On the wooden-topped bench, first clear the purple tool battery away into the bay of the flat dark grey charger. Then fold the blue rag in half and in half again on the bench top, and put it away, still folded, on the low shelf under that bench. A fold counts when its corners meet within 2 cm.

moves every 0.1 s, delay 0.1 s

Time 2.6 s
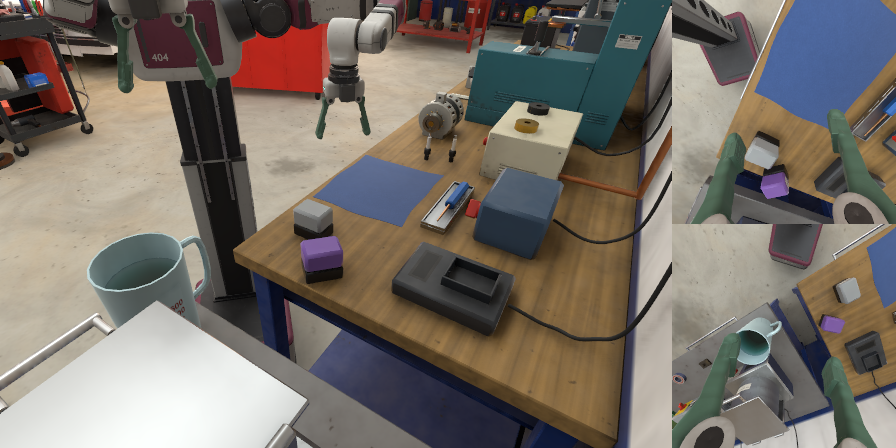C536 R441547395500600500598500520100e399511433 L506599474500600500598500519100e533533526

hold
R500503500e500503500 L500503500e500503500
R500510500e500510500 L500509500e500510500
R500516500e500516500 L500516500e500516500
R500517500e500517500 L500517500e500517500
R500513500e500513500 L500513500e500512499
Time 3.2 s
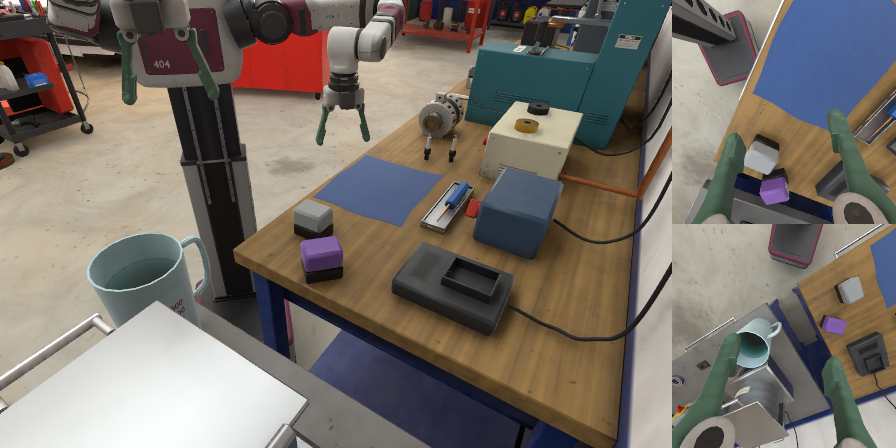C536 R441553395500600500598500520100e399517433 L506605474500600500598500520100e533539526

Re500506500 Le500504498
hold
hold
hold
hold
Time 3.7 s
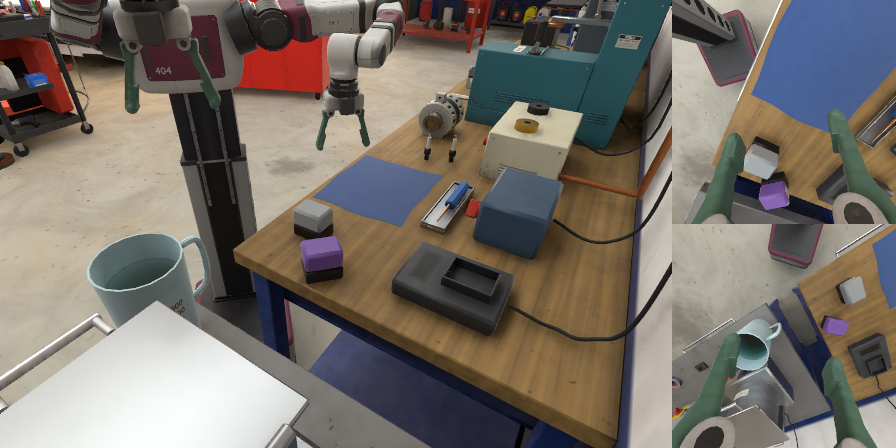C536 R441554395500600500598500520100e399518433 L506607474500600500598500519100e533540526

R501495499499501499500 L494498485494495506500
R502488499497503498500 L487494469488490513500
R502485499496503498500 L482491457484486517500
R502486499496503498500 L479488448481484521500
R503486498496503498500 L480484446480483523500
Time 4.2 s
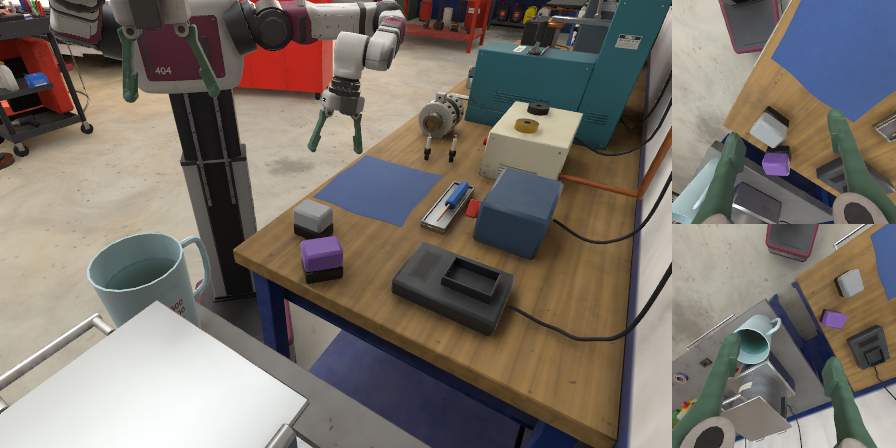C536 R442549395502600496599498516100e398517433 L499604460482596480591524533100e533544525

R503486498496503498500 L484479446480482524500
R503484499496503497500 L487474447480482525500
R503481500495504496500 L490471449481482526500
R503479500495504496500 L494468452483482526500
R503480499495504497500 L498466454483483527500
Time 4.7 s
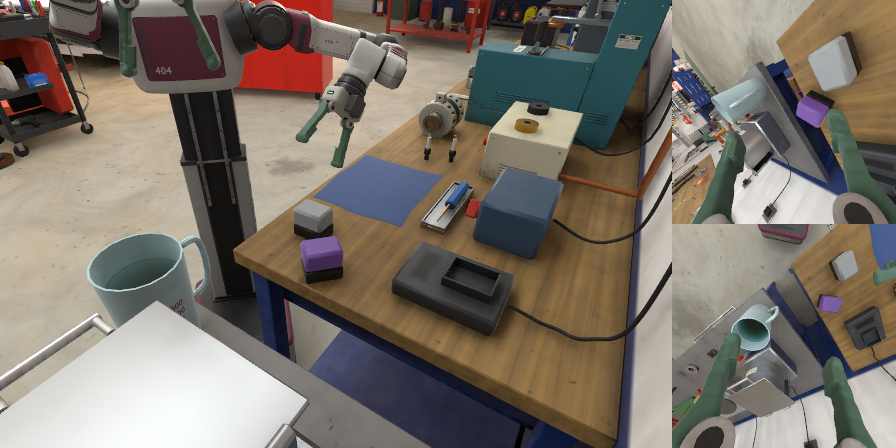C536 R444540394507599487599494510100e398513434 L492590431456566440554573541100e532563522

R503480500495504497500 L502464456484483528500
R503480500495504496500 L507463459485484529500
R503483499495503497500 L510464462486484529500
R502487499496502498500 L513467465487484530500
R501488501497502498500 L516469468488485530500
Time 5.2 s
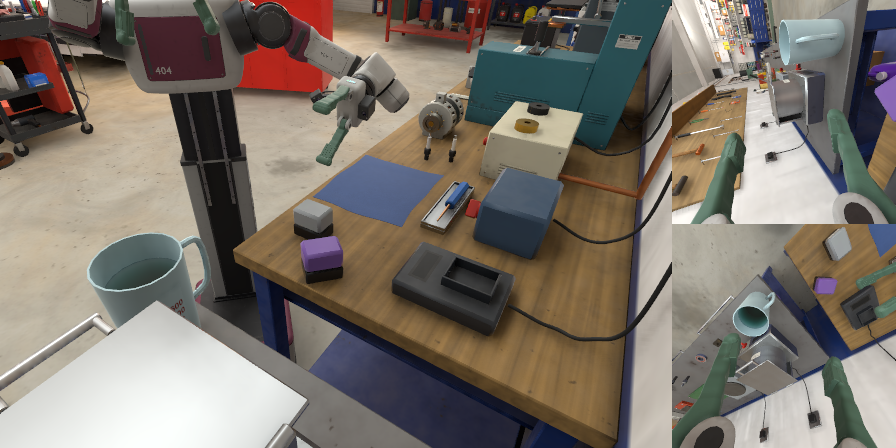C536 R446529394512596476599488503100e397506437 L496569407456516412489597524100e525582511

R502488501497502498500 L518471471489487529500
R502488500497503498500 L516476477491489525500
R501489500498502498500 L512483483493492519500
R501493501499501498500 L507491491496495510500
hold
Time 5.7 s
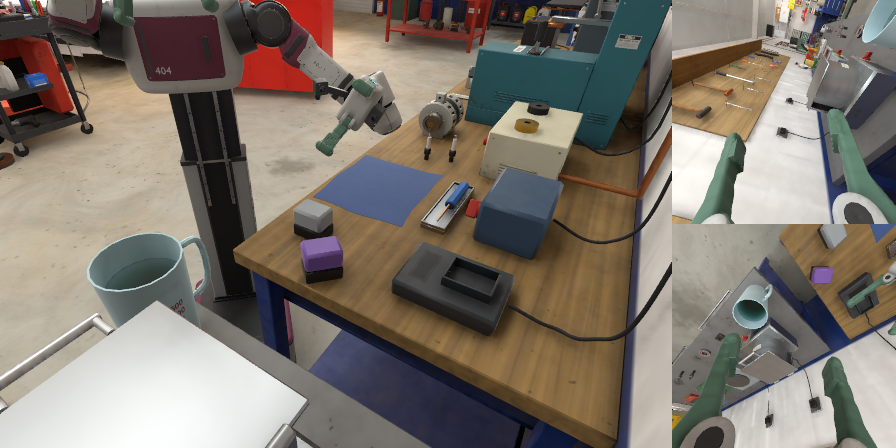C536 R447523394514595472599485500100e397502440 L503559396470489405450586506100e518590502

hold
hold
hold
L500499499499499500500
L501497496498498501500
L502494492496496502500
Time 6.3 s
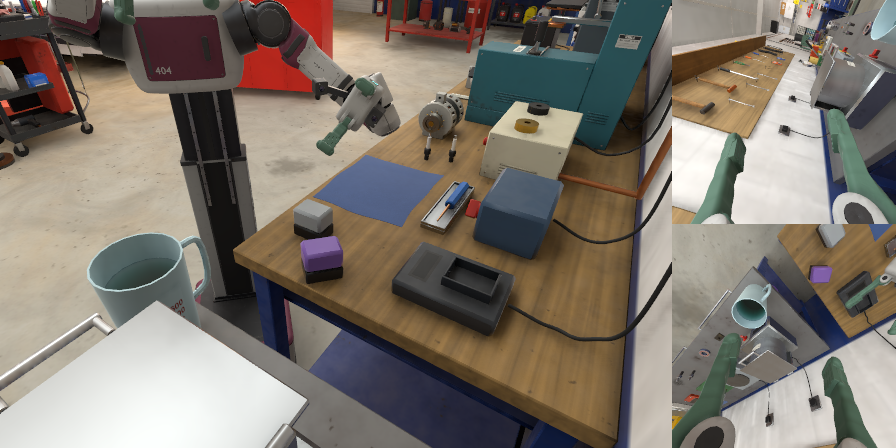C536 R447523394515595471599484500100e397502440 L504558395473487405448586503100e517591501

L502491488493493503500
L502488485491491504500
L502486483490490505500
L501483482488488506500
L499481481487486507500
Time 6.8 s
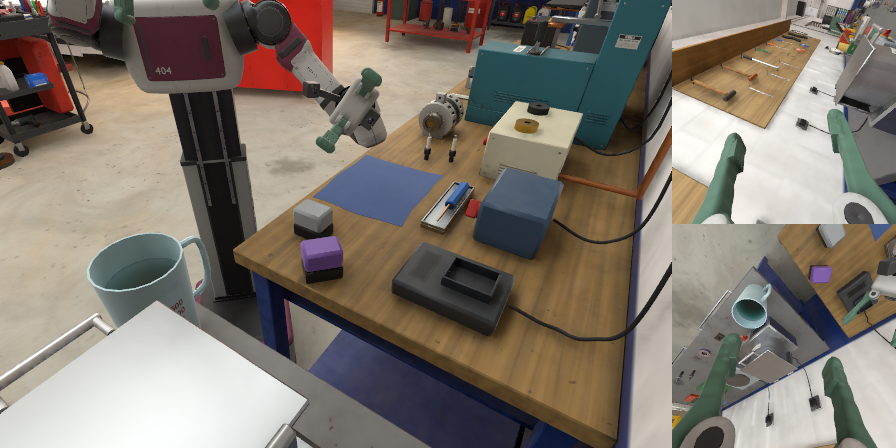C536 R447523394515595471599484500100e397503440 L505552387489471405443580482100e510596493

L496480481487484508500e467510468
L491479483488483509500
L489478486487483512500
L486478489487483516500
L480479493488484518500
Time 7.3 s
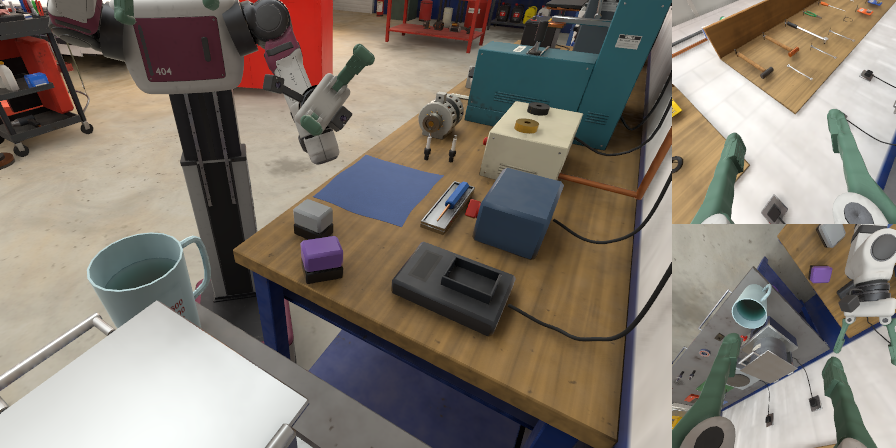C536 R447523394515595471599484500100e397502441 L501540378526450417441560445100e490601475

L486487499489486524500
L507504505489488536500
R500499501 L522524506490490544500
L522540505492491545500
L514549505494489544500
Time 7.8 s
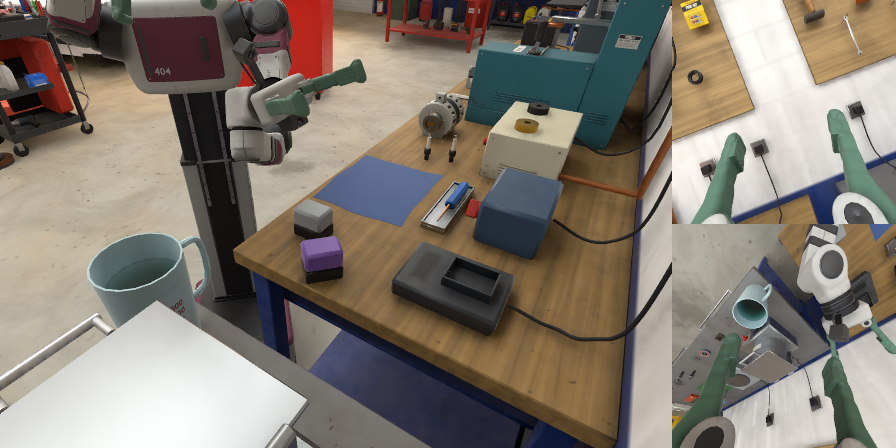C536 R446523394515595471599484500100e397502441 L502542378571468438436506423100e466596461

L506557504497488543500
L504569503502487542500
L504578504507485539500
L502577510510483536500
L498568517511483531500
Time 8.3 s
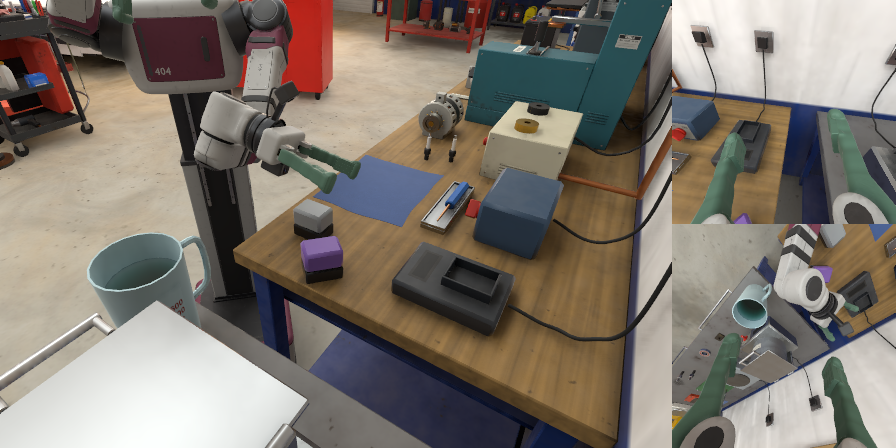C536 R446523394515595471599484500100e397502441 L505579381586533460470469410100e458590455

L494556521512483525500
L491543522511484520500
L490532521510487516500
L491521517508490512500
L494513512506493508500
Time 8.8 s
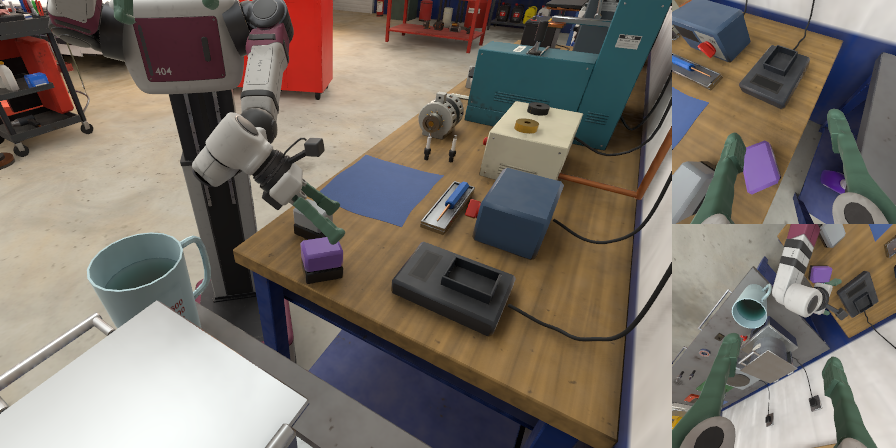C536 R447523394515595471599484500100e397502441 L501605392572570494508483402100e458586452

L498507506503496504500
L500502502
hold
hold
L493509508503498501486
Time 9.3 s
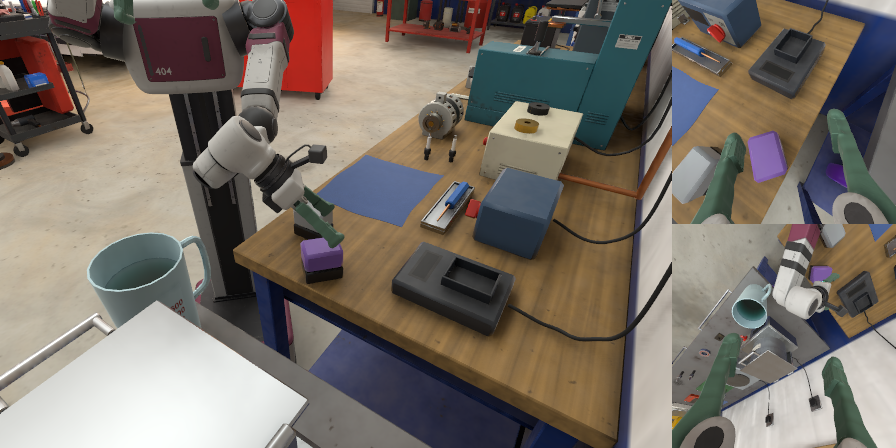C536 R447523394515595471599484500100e397502441 L500608394568573501514488402100e459584451

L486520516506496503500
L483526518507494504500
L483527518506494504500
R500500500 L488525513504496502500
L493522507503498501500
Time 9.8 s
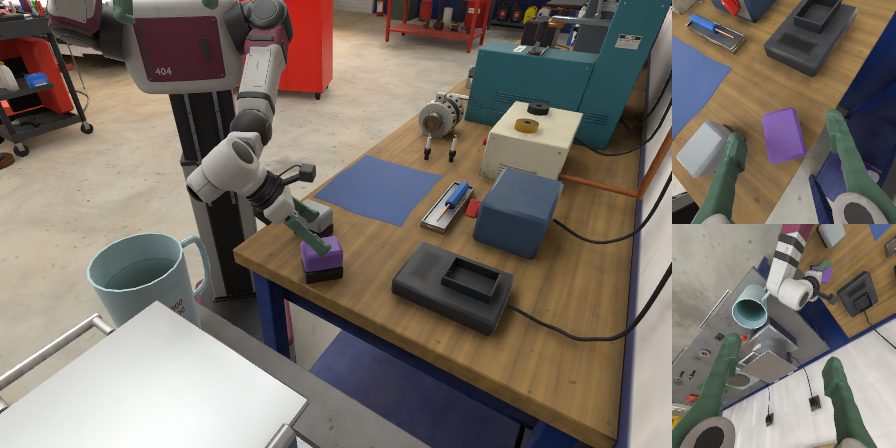C536 R447523394515595471599484500100e397502441 L493620402563576514523498403093e455587453

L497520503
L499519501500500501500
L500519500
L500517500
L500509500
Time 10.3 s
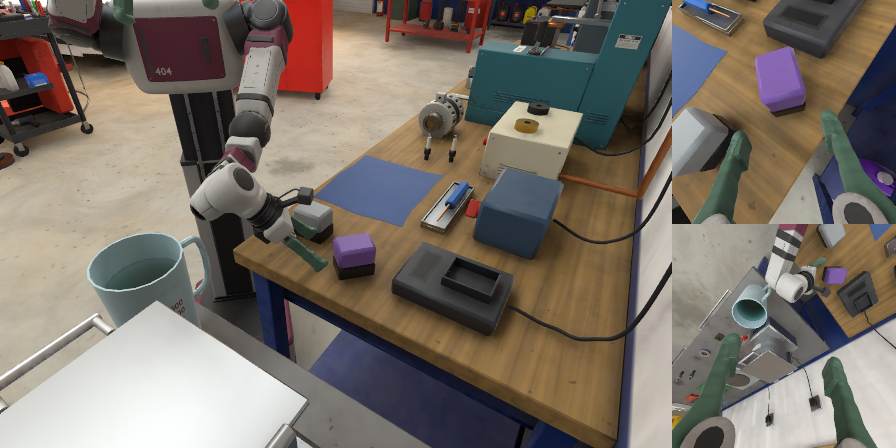C536 R447523394515595471599484500100e397502441 L492632403563576516524500403086e454589455

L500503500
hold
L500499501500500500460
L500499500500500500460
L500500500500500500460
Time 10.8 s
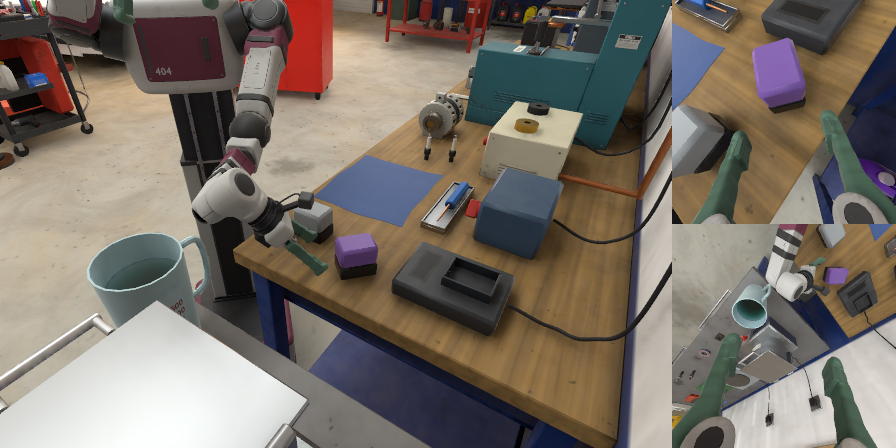C536 R447523394515595471599484500100e397502441 L492632404563576516524500403086e454589455

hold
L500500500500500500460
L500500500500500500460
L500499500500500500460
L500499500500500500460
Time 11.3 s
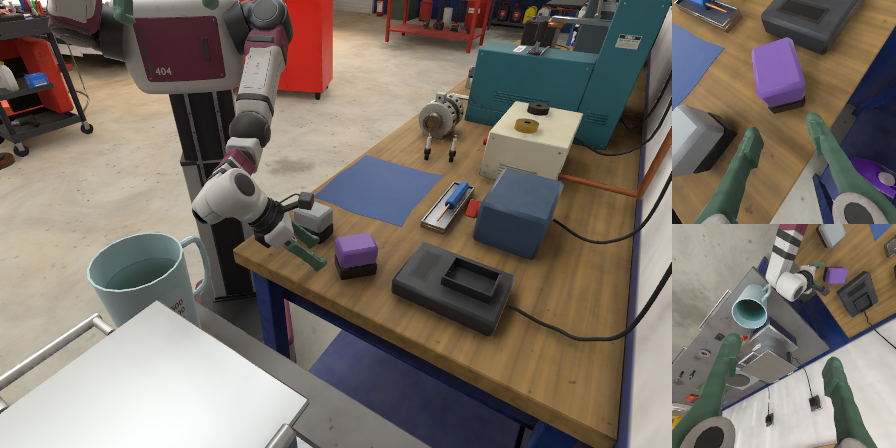C536 R447523394515595471599484500100e397502441 L492632403563576516524500403047e454589455

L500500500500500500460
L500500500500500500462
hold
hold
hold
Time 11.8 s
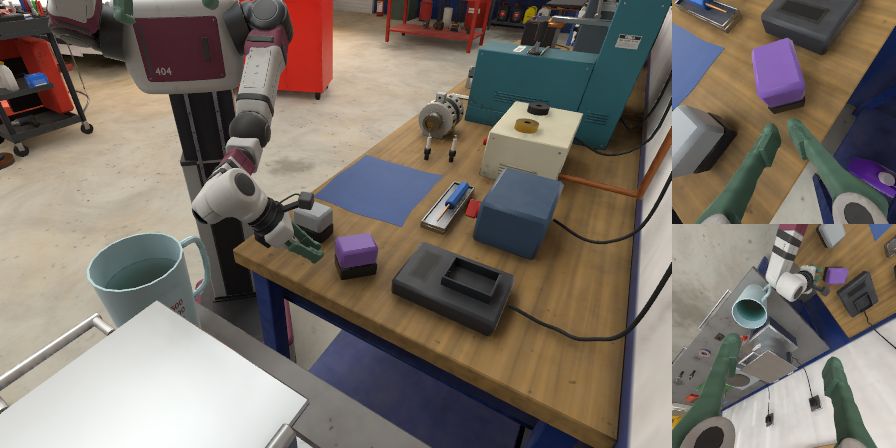C536 R447523394515595471599484500100e397502441 L492632403563576516524500403006e454589455

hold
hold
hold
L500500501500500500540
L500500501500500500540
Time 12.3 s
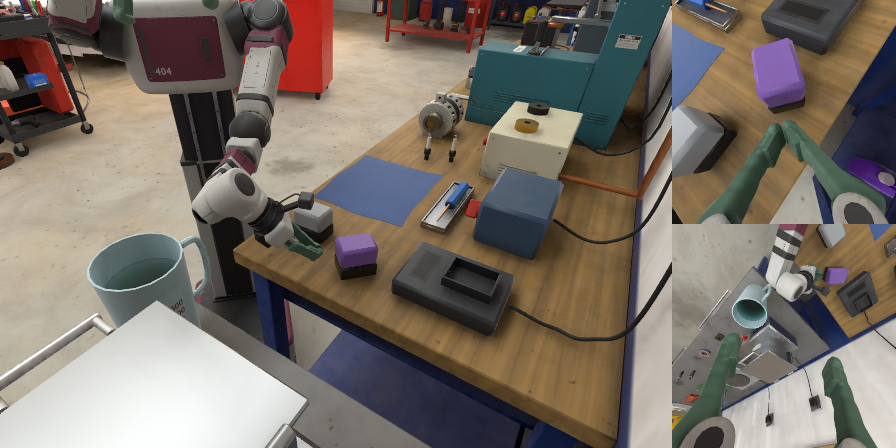C536 R447523394515595471599484500100e397502441 L492632403563576516524500403000e454589455

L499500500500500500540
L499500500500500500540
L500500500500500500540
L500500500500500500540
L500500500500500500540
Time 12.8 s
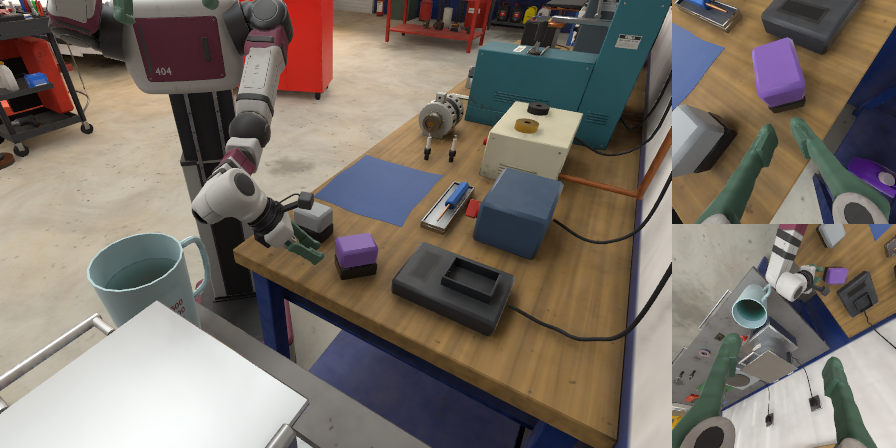C536 R447523394515595471599484500100e397502441 L492632404563576516524501403023e454589455

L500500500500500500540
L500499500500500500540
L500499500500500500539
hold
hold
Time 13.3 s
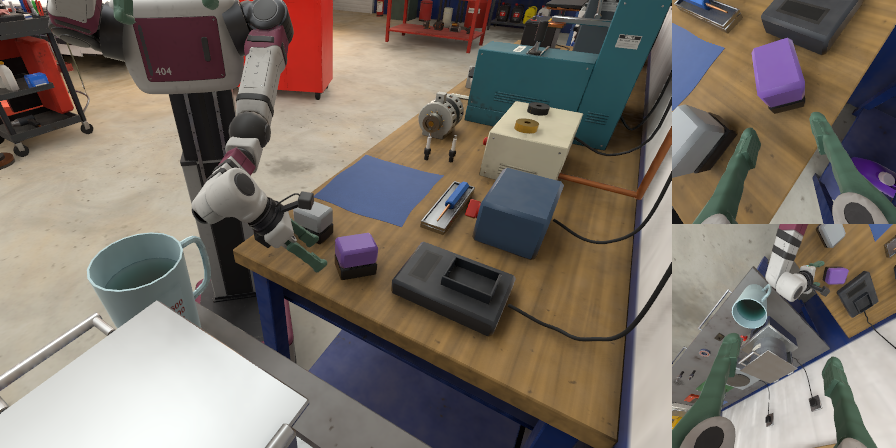C536 R447523394515595471599484500100e397502441 L492632403563576516524501403072e454589455

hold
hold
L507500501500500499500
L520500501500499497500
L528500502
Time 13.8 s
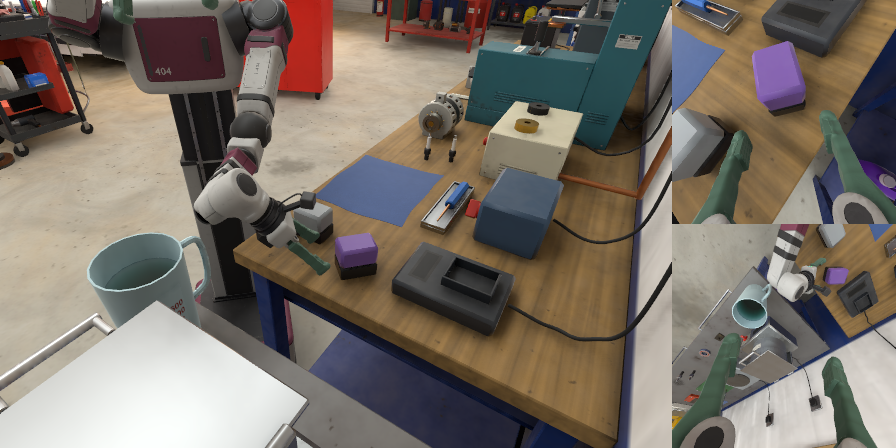C536 R447523394515595471599484500100e397502441 L494632404563576516524500403084e455589455

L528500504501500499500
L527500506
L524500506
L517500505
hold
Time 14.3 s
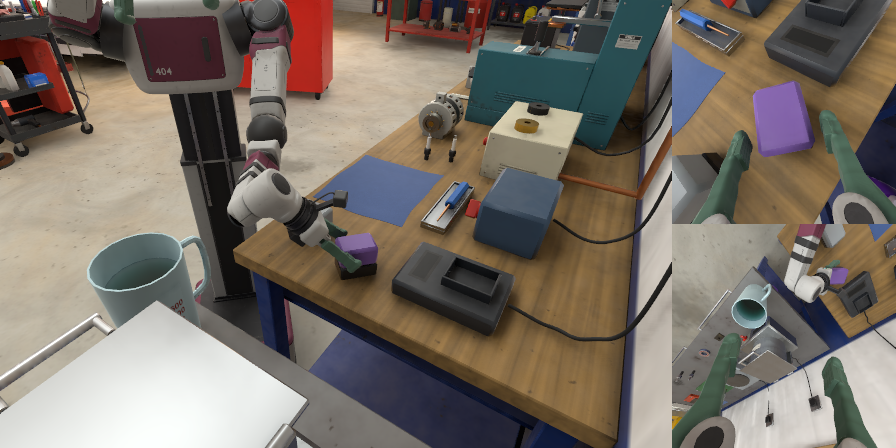C536 R447523394515595472599484500100e397502441 L510632406565574517525501403084e464591456

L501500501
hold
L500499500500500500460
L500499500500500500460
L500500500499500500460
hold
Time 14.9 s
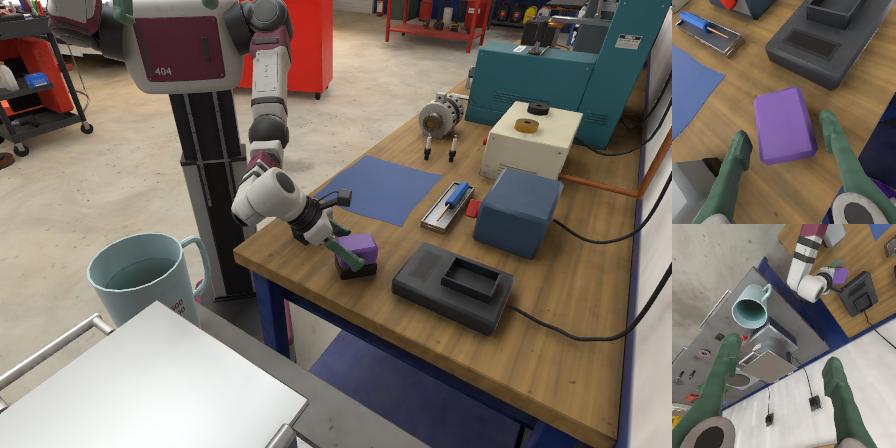C536 R447523394515595471599484500100e397502441 L510632406565574517525501403084e464591456

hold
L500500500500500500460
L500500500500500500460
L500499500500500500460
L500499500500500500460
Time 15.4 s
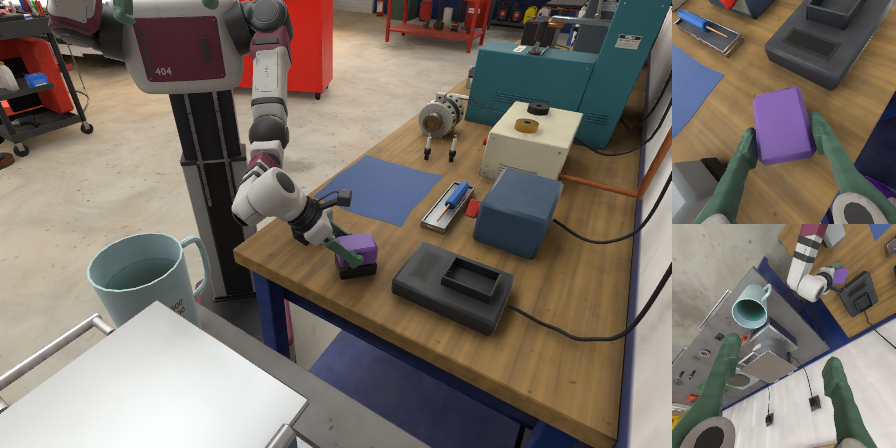C536 R447523394515595471599484500100e397502441 L510632406565574517525500403059e464592456

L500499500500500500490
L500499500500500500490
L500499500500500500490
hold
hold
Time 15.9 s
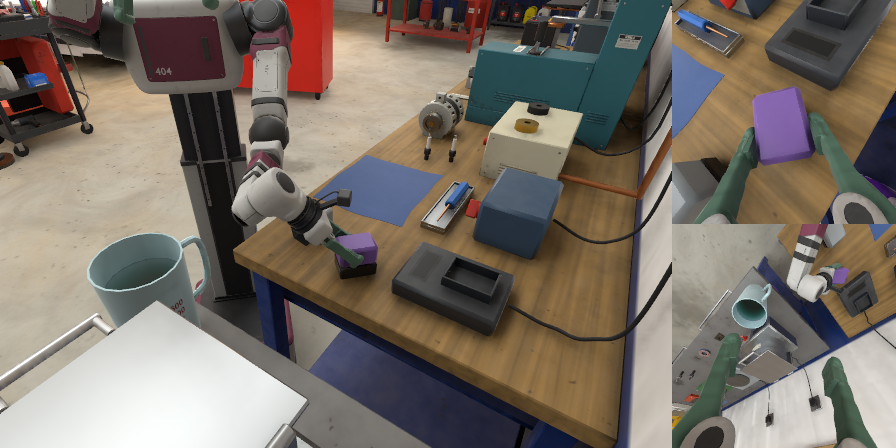C536 R447523394515595472599484500100e397502441 L510632406565574517525500403057e464592456

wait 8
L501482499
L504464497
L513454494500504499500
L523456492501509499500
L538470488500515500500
